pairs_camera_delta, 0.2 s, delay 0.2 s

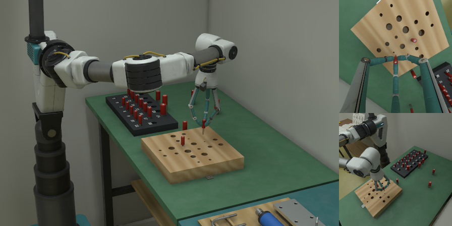R 126 35 2009, -4 91 41, -73 -30 61, 8, tips 0 -10 198, 10 6 198, -9 6 199. Base. Camera 1819, 0 -92 -40

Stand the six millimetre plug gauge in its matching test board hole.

position x=+4 y=+16 z=+2 rotation rx=-0.2 ry=+0.2 rz=-0.3 grip=-8 thumb thumb_x=+0 thumb_y=+11 thumb_z=-3 index index_x=-15 index_y=-9 index_z=-6 middle middle_x=+15 middle_y=-9 middle_z=-6 | base forward=+0 left=+0 turn_left=+0.0
